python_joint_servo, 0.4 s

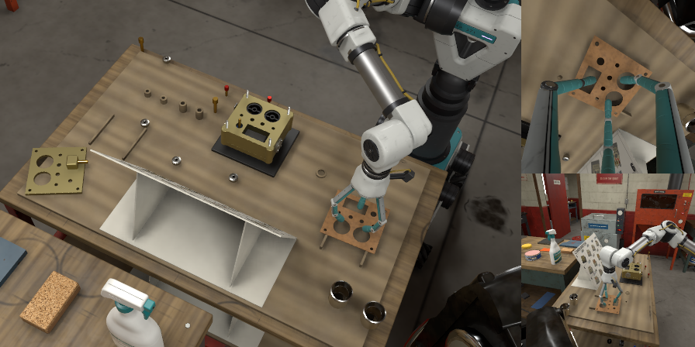R joints 135 17 -116 89 119 -76 53, 693 -33 46, 0 0 -100, 99 13 0, 54, tips 0 -33 200, 29 17 200, -29 17 200. Torso joints 154. Base. Camera 1451 65 1250, -51 -24 -83, -51 86 7
arm.servo_j([2.364, 0.302, -2.032, 1.546, 2.079, -1.326, 0.933])
arm.gripper.move(0.054)
arm.move_thumb(0.000, -0.033, 0.200)
arm.move_index(0.029, 0.017, 0.200)
arm.move_middle(-0.029, 0.017, 0.200)
torso.move(0.154)
base.move(0.000, 0.000, 0.000)

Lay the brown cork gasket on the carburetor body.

arm.servo_j([2.352, 0.299, -2.036, 1.553, 2.069, -1.312, 0.943])
